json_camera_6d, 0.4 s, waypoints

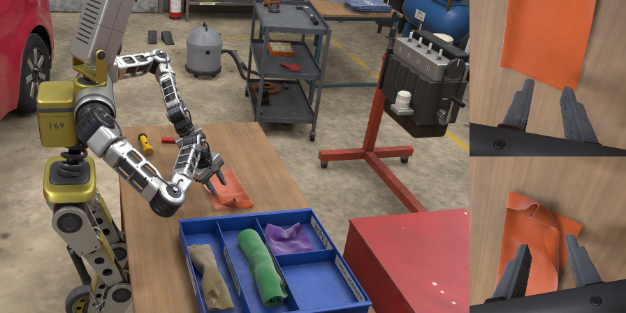R -57 108 1930, 38 72 58, -63 66 -41, 40. L -130 5 2115, 41 78 46, -88 48 -2, 32. Base. Camera 1130, 7 -87 -49
{"right": {"position": [-0.057, 0.108, 1.930], "rotation": [0.679, 0.202, -0.706, -0.626, 0.661, -0.413], "gripper": 0.040}, "left": {"position": [-0.130, 0.005, 2.115], "rotation": [0.241, 0.398, -0.885, -0.877, 0.479, -0.024], "gripper": 0.032}, "base": [0.000, 0.000, 0.000]}

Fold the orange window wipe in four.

{"right": {"position": [-0.035, 0.106, 1.926], "rotation": [0.816, 0.085, -0.571, -0.486, 0.636, -0.599], "gripper": 0.041}, "left": {"position": [-0.102, 0.012, 2.103], "rotation": [0.221, 0.370, -0.902, -0.910, 0.412, -0.054], "gripper": 0.025}, "base": [0.000, 0.000, 0.000]}
